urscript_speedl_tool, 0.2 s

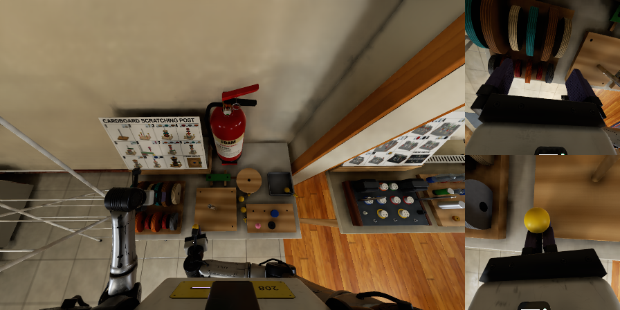R -174 849 -70, -14 70 70, 98 0 19, 7. L -347 682 72, -1 99 14, 100 0 1, 94. Base. Head 0 69. Camera 871, 0 93 36, 100 0 0

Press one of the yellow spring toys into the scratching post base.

speedl(in_tool([-0.003, 0.000, 0.003, 0.00, 0.00, 0.00]), a=5) # right
rq_move(254) # right
speedl(in_tool([0.000, 0.000, 0.000, 0.00, 0.00, 0.00]), a=5) # left
rq_move(0) # left
set_base([0.000, 0.000, 0.00])
set_head([0.00, 0.00])
